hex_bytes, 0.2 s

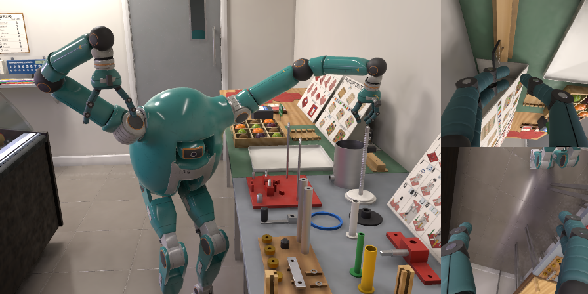R -352 321 1230, 0 100 0, 87 0 48, 126, tips 0 -75 146, 12 74 147, -12 74 147. L 577 456 1606, -2 96 30, -100 0 -10, 16, tips 0 17 146, 12 -15 146, -12 -16 147. Base. Camera 629, -1 33 94, 100 2 0

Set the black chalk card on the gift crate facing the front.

8008008008008008000008008008008008008008008008007F36E981D8597028B5E00800800800800800800800800800800800800
